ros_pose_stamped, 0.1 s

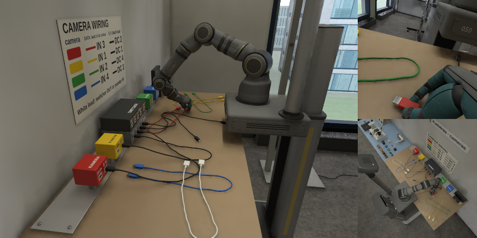R 366 -154 14, -15 -48 -87, -95 31 0, 3, tips 13 28 104, 13 50 105, 6 37 57. Base. Camera 244 1057 495, 12 -90 -41, -99 -14 1
pose: {position: {x: 0.3661, y: -0.1538, z: 0.0145}, orientation: {x: 0.568, y: -0.781, z: 0.154, w: 0.209}}
gripper: {position: 0.0031}
thumb: {thumb_x: 0.0134, thumb_y: 0.0279, thumb_z: 0.1041}
index: {index_x: 0.0131, index_y: 0.0500, index_z: 0.1053}
middle: {middle_x: 0.0057, middle_y: 0.0372, middle_z: 0.0569}
base: {forward: 0.0000, left: 0.0000, turn_left: 0.000}

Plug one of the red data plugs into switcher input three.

pose: {position: {x: 0.3670, y: -0.1515, z: 0.0451}, orientation: {x: 0.578, y: -0.774, z: 0.157, w: 0.207}}
gripper: {position: 0.0000}
thumb: {thumb_x: 0.0144, thumb_y: 0.0468, thumb_z: 0.0971}
index: {index_x: 0.0161, index_y: 0.0310, index_z: 0.0973}
middle: {middle_x: 0.0057, middle_y: 0.0371, middle_z: 0.0557}
base: {forward: 0.0001, left: 0.0000, turn_left: 0.000}
